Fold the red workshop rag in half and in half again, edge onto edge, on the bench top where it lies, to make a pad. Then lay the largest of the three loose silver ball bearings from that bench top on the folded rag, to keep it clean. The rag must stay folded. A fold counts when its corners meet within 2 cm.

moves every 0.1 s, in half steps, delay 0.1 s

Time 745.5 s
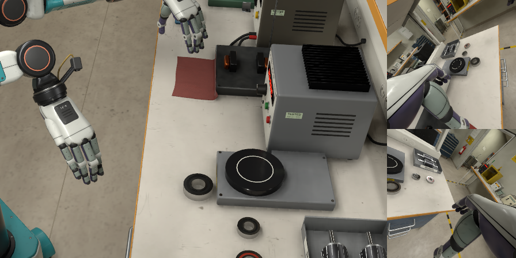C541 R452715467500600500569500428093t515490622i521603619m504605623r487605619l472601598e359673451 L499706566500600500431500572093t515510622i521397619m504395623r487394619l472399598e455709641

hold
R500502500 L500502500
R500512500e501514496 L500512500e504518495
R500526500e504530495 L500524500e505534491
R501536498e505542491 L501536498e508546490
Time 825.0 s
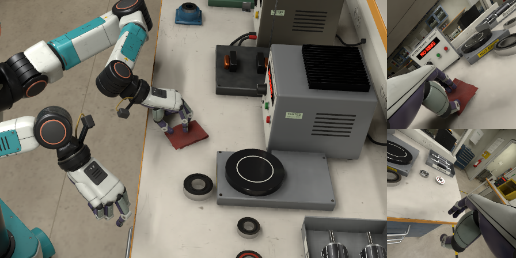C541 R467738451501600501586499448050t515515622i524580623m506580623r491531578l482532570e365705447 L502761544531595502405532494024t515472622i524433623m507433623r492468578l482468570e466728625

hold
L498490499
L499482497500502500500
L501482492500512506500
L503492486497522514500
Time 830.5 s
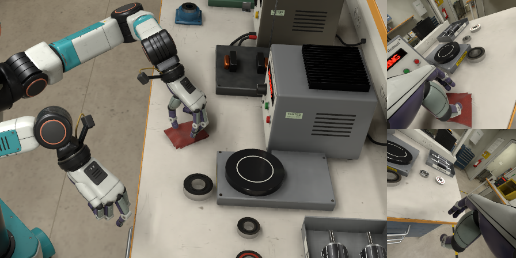C541 R467738451501600501586499448050t515515622i524580623m506580623r491531578l482532570e365705447 L506755538493599490412499547040t515480622i523425623m506425623r491468579l482468571e465735630

L498474454505530491500t500510500i500490500m500490500
L500472438506538490500t500511500i500489500m500489500e509440461
L504474429507542488500t500511500i500490499m500489500e511438450
L505480425507544488500t500511500i500490499m500489500e513446445
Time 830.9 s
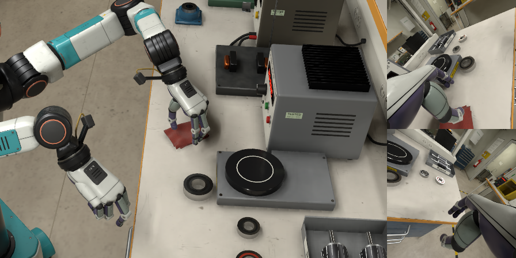C541 R467738451501600500586499448050t515515622i524580623m506580623r491531578l482532570e365705447 L507750527498600496425502567063t515491622i523413623m506413623r491468579l482468571e466725624

L506484423507544488500t500511500i500491498m500490500
L509492422507544488500
L513500423507544488500
L516506427505544487500
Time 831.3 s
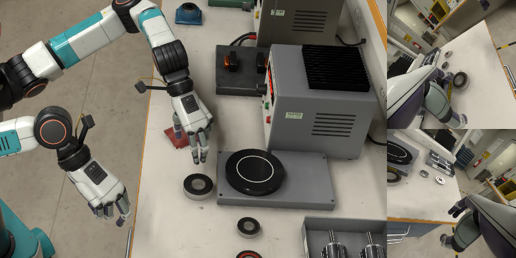C541 R467738451501600500586499448050t515515622i524580623m506580623r491531578l482532570e365705447 L509748511507600502452502588085t515503622i523403621m506402623r491468579l482468571e469714611

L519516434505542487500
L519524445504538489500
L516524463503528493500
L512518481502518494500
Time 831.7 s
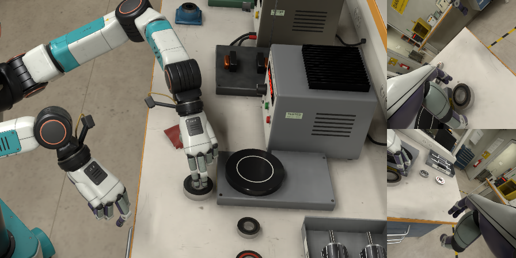C541 R467738451501600500586499448050t515515622i524580623m506580623r491531578l482532570e365705447 L513752497516599503480501598087t515504622i523403621m506402623r491468579l482468571e472711597

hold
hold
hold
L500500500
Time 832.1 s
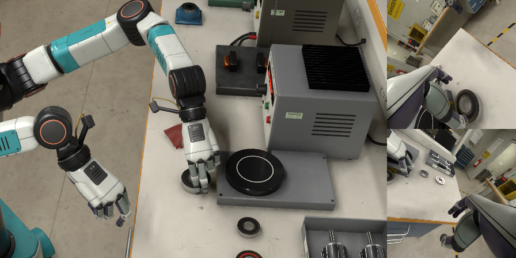C541 R467737451501600501586499448050t515515622i524580623m506580623r491531578l482532570e365705447 L514753496518598503485500599087t515504622i523403621m506402623r491468579l482468571e473712594

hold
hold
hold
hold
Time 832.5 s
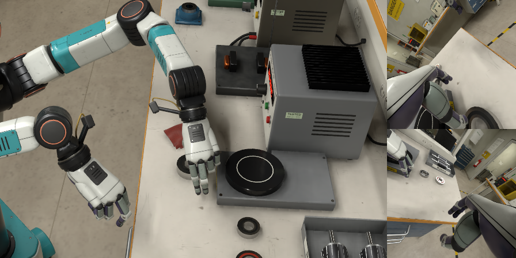C541 R467738451501600501586499448050t515515622i524580623m506580623r491531578l482532570e365705447 L514754496518598502485500599087t515504622i523403621m506402623r491468579l482468571e473712594

hold
L496498509
L493498519
L488498530
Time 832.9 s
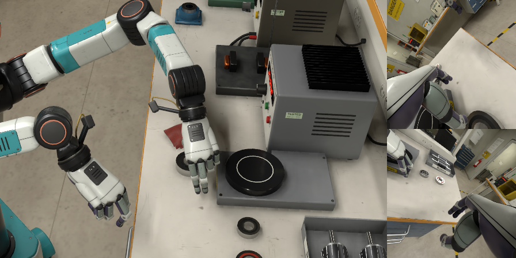C541 R467738451501600501586499448050t515515622i524580623m506580623r491531578l482532570e365705447 L514754497518598502485500599087t515504622i523403621m506402623r491468579l482468571e473713595

L486498537
L486500542
L486504542
L488514536
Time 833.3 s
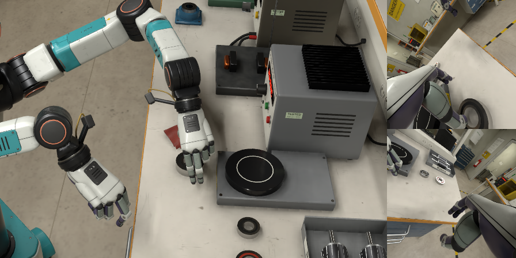C541 R467737451501600501586499448050t515515622i524580623m506580623r491531578l482532570e365705447 L511754505518598502485501599087t515504622i523403621m506402623r491468579l482468571e472715603

L494524528
L501532515
L503534508
L503526503
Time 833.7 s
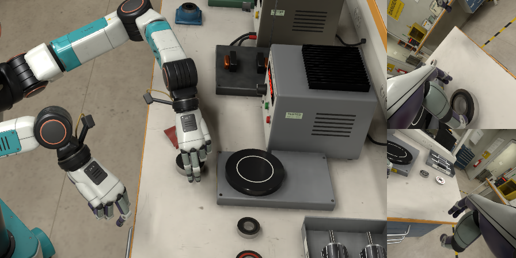C541 R467737451501600501586499448050t515515622i524580623m506580623r491531578l482532570e365705447 L511759510518598502485501599088t515505622i523403621m506402623r491468579l482468571e472719609

L504526501
Lt502497500
L507524503t503496500
hold
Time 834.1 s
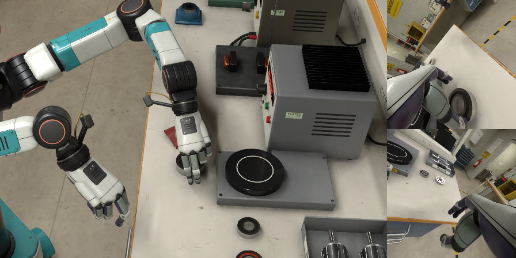C541 R467737451501600501586499448050t515515622i524580623m506580623r491531578l482532570e365705447 L510760510518598504484499599089t513506621i523403621m506402623r491468579l482468571e472719608

Lt503496501
L504516501496502500500t503495501
L500500500t504495501
L497484503t504494501
L495480509
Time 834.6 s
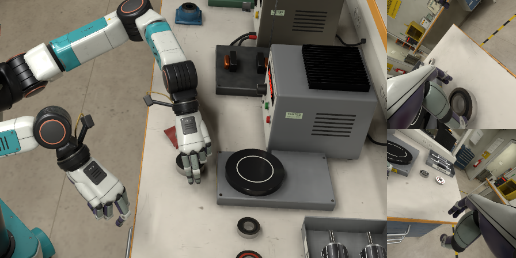C541 R467738451501600501586499448050t515515622i524580623m506580623r491531578l482532570e365705447 L511760510518598505485498599088t514505622i523403621m506402623r491468579l482468571e472718608

L492484516t501498500
L494494521t499502500
L497500520t498503500
L498500512
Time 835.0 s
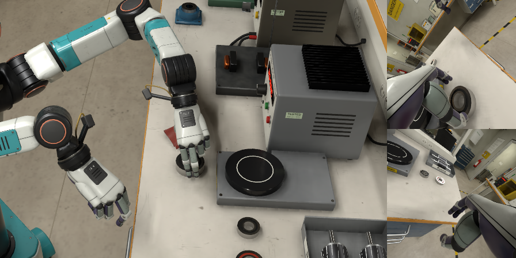C541 R467737451501600500586499448050t515515622i524580623m506580623r491531578l482532570e365705447 L509758513518598503485500599084t517501622i523403621m506402623r491468579l482468571e471720612

hold
hold
hold
L501508503
L504516501501498503500
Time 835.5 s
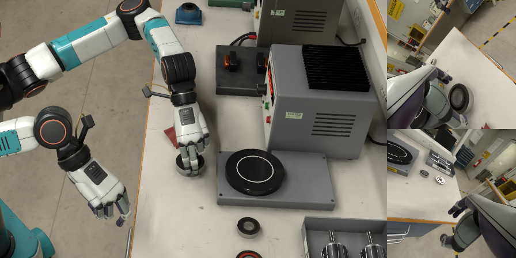C541 R467737451501600501586499448050t515515622i524580623m506580623r491531578l482532570e365705447 L509758515518598502485500599086t515503622i523403621m506402623r491468579l482468571e471721613

L504520501
L502518501500500500500
L502514501
L502510501
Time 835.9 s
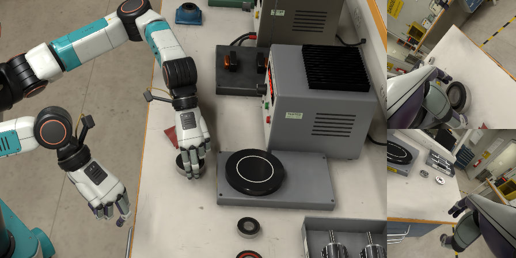C541 R467738451501600501586499448050t515515622i524580623m506580623r491531578l482532570e365705447 L510762515517599503485500599086t515503622i523403621m506402623r491468579l482468571e471722613

hold
hold
hold
Lt500498500i500503501m500503500
Lt500497500i500505501m500505500
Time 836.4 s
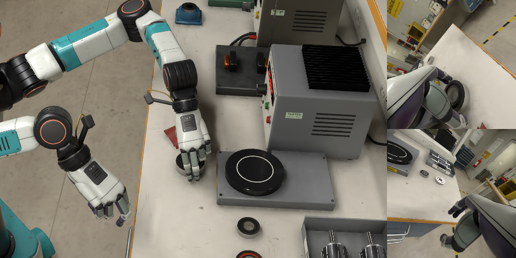C541 R467737451501600501586499448050t515515622i524580623m506580623r491531578l482532570e365705447 L510763515517598503485500599086t515503622i523403621m506402623r491468579l482468571e471723613

Lt500497500
Lt499496500i500504501m500505500
Li500504501m500505500
Lt500496500i500507501m500505500
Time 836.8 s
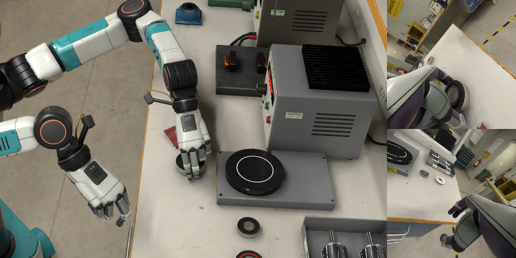C541 R467737451501600501586499448050t515515622i524580623m506580623r491531578l482532570e365705447 L510763515517598503485500599076t515499622i523408622m506408623r491468579l482468571e471723614

Lt500497500m500505500
Lt500496500i500505500m500505500
Li500499500m500505500
Lm500505500
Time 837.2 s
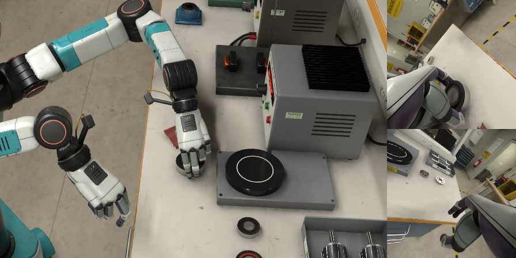C541 R467738451501600501586499448050t515515622i524580623m506580623r491531578l482532570e365705447 L510763515517598503485500599067t515496622i523413623m506414623r491468579l482468571e471723613

Lt500501500m500505500
Lm500505500
Li500499500m500502500
Lt501481498i500507500m500508498r500501497l501500499
Lt502464493i499516501m500516496r500501496l501501496
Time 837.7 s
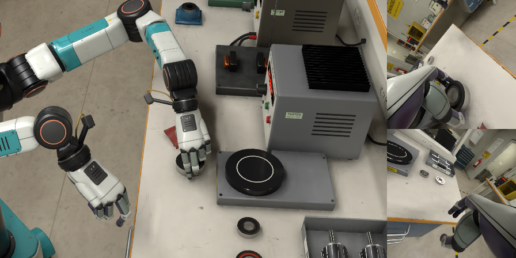C541 R467738451501600501586499448050t515515622i524580623m506580623r491531578l482532570e365705447 L510763515517598503485500599066t515496622i524411623m506419623r491468579l482468571e471723613

Lt503453487i498523500m499523493l502501496
Lm499524493r500501496l502501496
Lt503455486i498523499m500526492r500501496l502500496
Lr500501496l501500496
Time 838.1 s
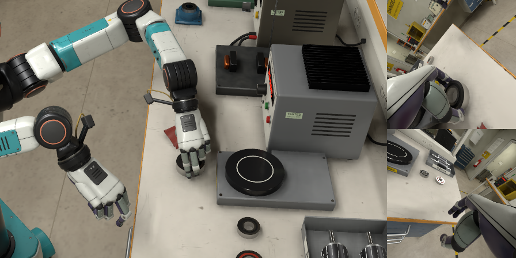C541 R467737451501600501586499448050t515515622i524580623m506580623r491531578l482532570e365705447 L510763515517598503485500599059t516491622i524414623m504419623r491470575l483469565e471723614

Lr500501496l501501496
Lr500501496l501501496
L499494502i496522499r500501496l500500496
L497486501r500501496
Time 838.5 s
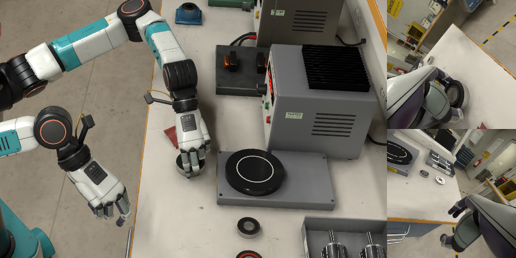C541 R467737451501600501586499448050t515515622i524580623m506580623r491531578l482532570e365705447 L510763515517598503485499599059t516490623i526415623m505419623r491471570l484470560e471722613

L496472505r500500496e499500504
L493456508r500500496l500500499e499500504
L491454512e496496505
L489460511t502456485r500500496
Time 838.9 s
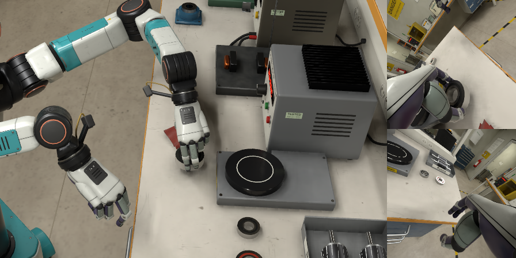C541 R467737451501600501586499448050t515515622i524580623m506580623r491531578l482532570e365705447 L509757516517598503485500599059t516490623i525415623m505419623r492471566l483469557e471722614

L493472508
L494486504
hold
hold
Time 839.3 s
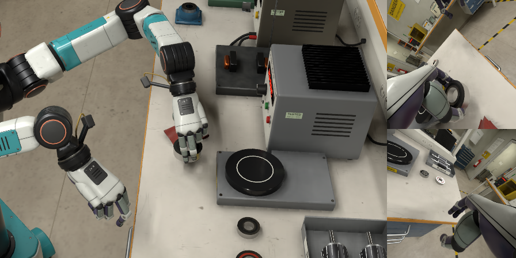C541 R467737451501600501586499448050t515515622i524580623m506580623r491531578l482532570e365705447 L508753518517598503485500599059t516490623i525415623m505419623r492472565l483469556e470722615

hold
L500496517
L500494534500498500500
L500492556500496500500
L500490571500494500500
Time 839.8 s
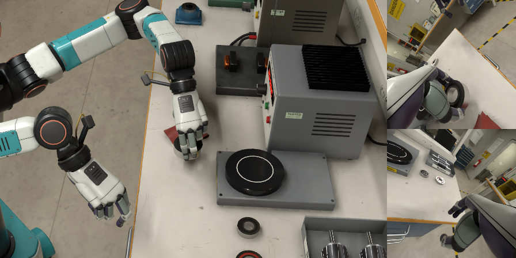C541 R467738451501600501586499448050t515515622i524580623m506580623r491531578l482532570e365705447 L508752521517598503484500599059t516490623i525415623m505419623r492472564l483469556e469724618

L501494582500494500500
L501502582500494500500
L499518568500494500500
L499530553502494501500
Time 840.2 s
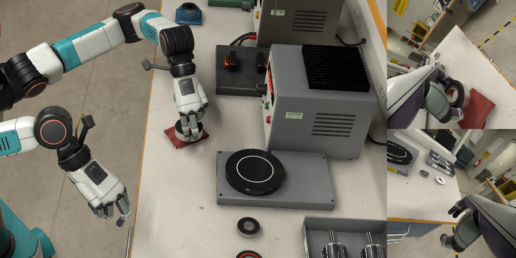C541 R467738451501600501586499448050t515515622i524580623m506580623r491531578l482532570e365705447 L509752538517598503480501598059t516490623i525415623m505419623r492472564l483469556e466736628

L499532532502496501500
L499526515
R498498499 L499518504
L500512500t501456485i495523499
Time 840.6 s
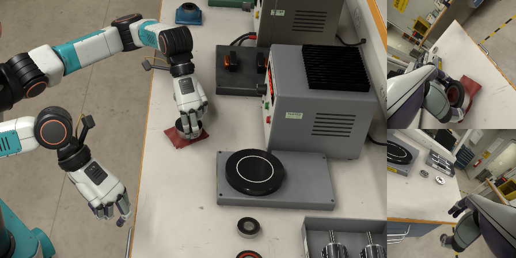C541 R467738451501600501586499448050t515515622i524580623m506580623r491531578l482532570e365705447 L509759545517599504477500597059t516490623i525415623m505419623r492472564l483469556e464746633

L500508500
L497506501
L497502501500498500500
L498500499
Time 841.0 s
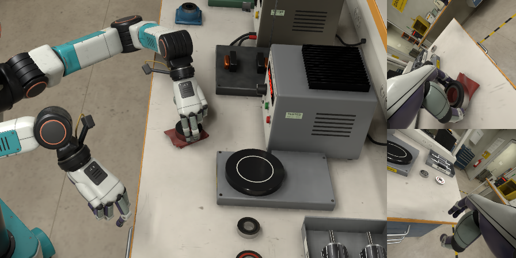C541 R467737451501600501586499448050t515515622i524580623m506580623r491531578l482532570e365705447 L509762545517599504477500597059t515490623i524414623m505419623r492472564l483469556e463748633

R499500502
hold
hold
hold
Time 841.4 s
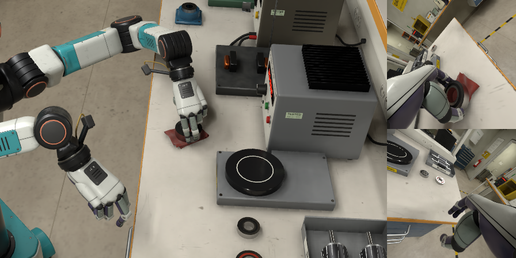C541 R467738451501600501586499448050t515515622i524580623m506580623r491531578l482532570e365705447 L509762545517599504476500597059t515490623i524414623m505419623r492472564l483469556e463748633

L499492502
L499484502
L501482503
L503482503
L504490506
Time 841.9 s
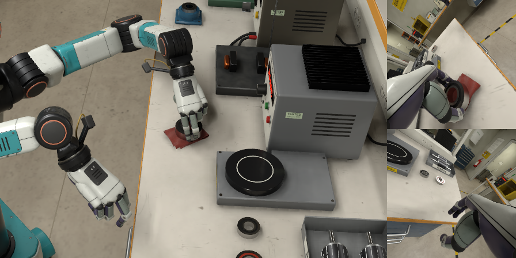C541 R467738451501600501586499448050t515515622i524580623m506580623r491531578l482532570e365705447 L509760546516599504476500597059t515490623i524414623m505418623r492472564l483469556e463747633

L506498507
L505502504
L503504499
L501504496
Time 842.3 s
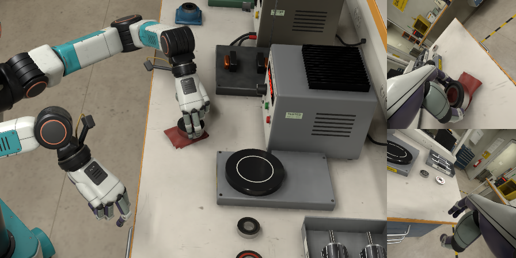C541 R467738451501600501586499448050t515515622i524580623m506580623r491531578l482532570e365705447 L510760547516599504476500597059t515490623i524414623m505418623r492472564l483469556e463747633

L503504497
L503502497
L503502497
L503502499
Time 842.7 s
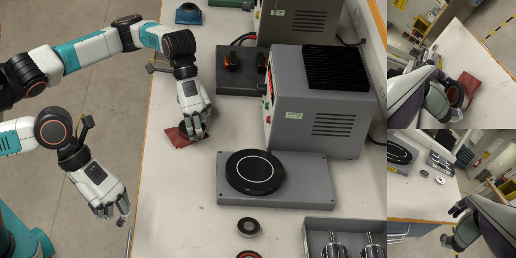C541 R467738451501600501586499448050t515515622i524580623m506580623r491531578l482532570e365705447 L511761546517599504476500597059t515490623i524414623m505418623r492472564l483469556e464747633

L503502499
hold
hold
hold
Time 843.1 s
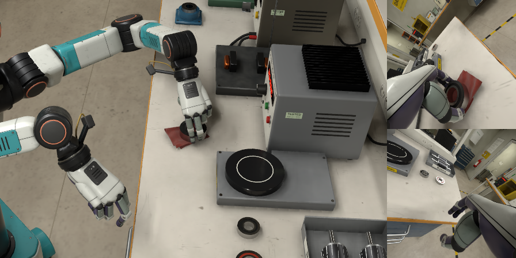C541 R467738451501600501586499448050t515515622i524580623m506580623r491531578l482532570e365705447 L512762546517599504476500597059t515490623i524414623m505419623r492472564l483469556e464746633

L497490501
L497482501
L491476496
L481476495
L471482493
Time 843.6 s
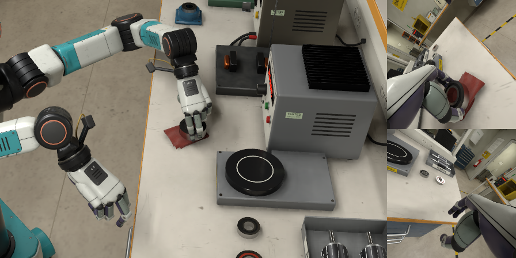C541 R467738451501600501586499448050t515515622i524580623m506580623r491531578l482532570e365705447 L511759545516599504476500597059t515490623i524414623m505418623r492472564l483469556e464745632

L467490491
L473500492
L482506495
L493510497
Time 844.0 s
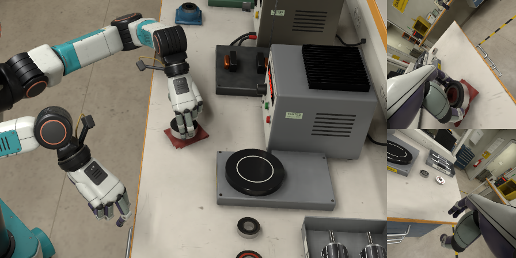C541 R467738451501600501586499448050t515515622i524580623m506580623r491531578l482532570e365705447 L505758544517598504476500597059t515490623i524414623m505418623r492472564l483469556e464745633

L500510500
L503508499
L504506500
L504504500
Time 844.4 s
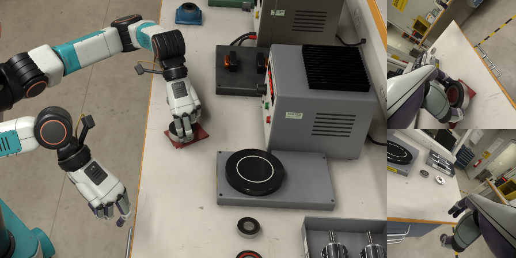C541 R467738451501600501586499448050t515515622i524580623m506580623r491531578l482532570e365705447 L504760543517599504476500597059t515490623i524414623m505418623r492472564l483469556e463747633

L503504499
L503502499
hold
L500500500t501456485i495524499m502527492
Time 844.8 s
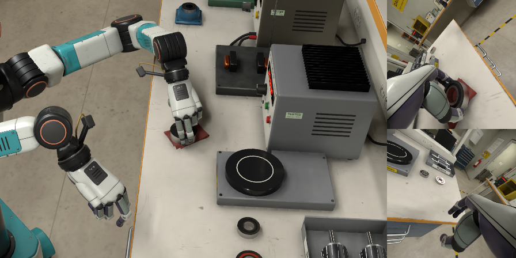C541 R467738451501600501586499448050t515515622i524580623m506580623r491531578l482532570e365705447 L505762543517599504476500597059t515490623i524414623m505418623r492472564l483469556e463747633

hold
hold
hold
R503498520498496499500t500496500i500504500m500504500 L500492500500498500500
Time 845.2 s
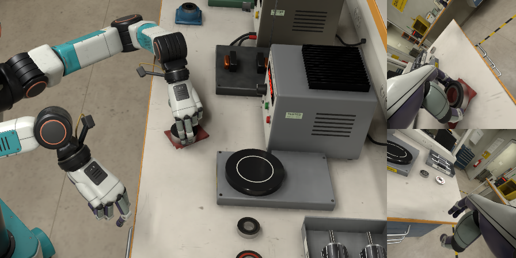C541 R467738451501600501586499448050t515515622i524580623m506580623r491531578l482532570e365705447 L506762543517599504476500597059t514490623i524414623m506418623r492472564l483469556e464747633

R509500544497490497500t500492500i500508500m500507500 L502484501500494500500
R514502574496484494500t500489500i500510499m500510500 L510476508501488498500
R517506595497480492500t500489500i500510498m500511500 L516472513501484498500
R517510605497478492500t500489500i500510498m500511500e518490520 L524476516500482500500
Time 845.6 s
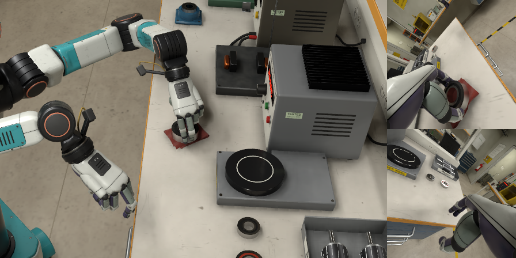C541 R469738460504600499589496454064t515508622i524587623m506587623r491531578l482532570e367705449 L507759543516599505471500596059t514490623i524414623m506418623r492472564l483469556e464745632

R517512605497478490500t500489500i500510497m500511500e521488523 L528482517500482500500
R518516608495478490500t500489500i500510497m500511500 L531488519500482500500
R518518608495476490500 L531494520498482499500
R519522606497476492500 L531500520501482498500
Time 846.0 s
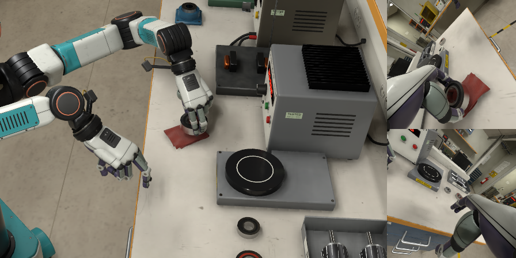C541 R474741483511599497595489470091t515494622i524600620m506601623r491531578l482532570e372703454 L513756547515599507459500591059t514490623i524414623m506418623r492472564l483469556e464743632

R518526603497476492500 L530504518501482498500
R518530603497476490500 L527510515500482500500
R519534602497478490500 L521516512500484500500
R520542598497478490500e546526531 L512514509500490500500
